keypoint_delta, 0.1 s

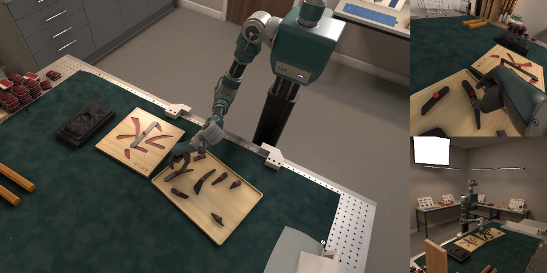R -52 962 587, -15 92 -37, -97 -6 24, 13, tips 15 27 125, 16 66 126, 6 44 74, -10 40 66, -21 39 59. Base. Camera 1811, 5 78 62, 100 -7 0

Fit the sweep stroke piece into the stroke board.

R497512496496499500505500498t500504500i500496500m500500500r500500500l501500499 B500500500
